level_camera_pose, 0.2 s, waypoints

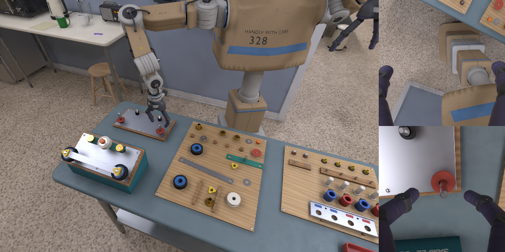R -144 683 700, 0 100 0, 88 0 -48, 59, tips 0 -38 146, 0 37 147. L 574 312 703, 0 100 0, -99 0 -11, 126, tips 0 75 146, 0 -74 147. Base. Camera 1653, 0 71 70, 100 0 0
R464671425500600500588500452059t500500500i500500500 L643578426500600500401500489126t500500500i500500500 B500500500

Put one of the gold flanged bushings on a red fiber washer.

R464669425500600500588500453059 L644578426500600500401500489126
